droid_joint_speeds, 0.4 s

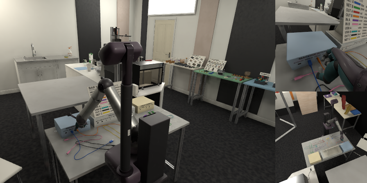R joints -15 45 10 100 77 -32 -16, 636 169 91, 34 29 -89, 72 -69 5, 10, tips 17 29 106, 17 66 108, 6 43 74, -10 41 64, -22 40 58. Torso joints 705. Base. Camera -643 564 901, 73 -59 -34, -61 -79 4

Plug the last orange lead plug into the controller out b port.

[1.12, 0.00, 0.71, 0.19, -2.03, 0.60, 0.43, 0.89, 0.000, 0.000, 0.000, 0.000, 0.000, 0.000, 0.000, 0.000, 0.000, 0.000, -0.001, 0.003, 0.000, 0.000, 0.000, 0.000, 0.000, 0.000, 0.000]
